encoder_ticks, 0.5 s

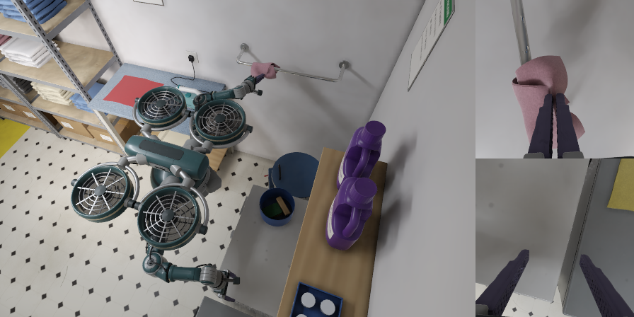R joints 94 71 -88 87 -91 76 6, 416 -368 132, 34 6 -94, 18 -98 0, 76. L joints 89 118 -73 101 -151 67 -25, 177 720 321, 23 93 -27, -6 -26 -96, 4. Torso joints 544. Camera 597 -506 1449, -26 48 -84, 93 36 -8
3118,2859,1051,3040,1012,2917,2115,76,3061,3396,1213,3202,329,2806,1766,4,544

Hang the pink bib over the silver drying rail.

3118,2859,1051,3040,1012,2917,2115,76,3062,3402,1212,3207,333,2800,1762,44,544
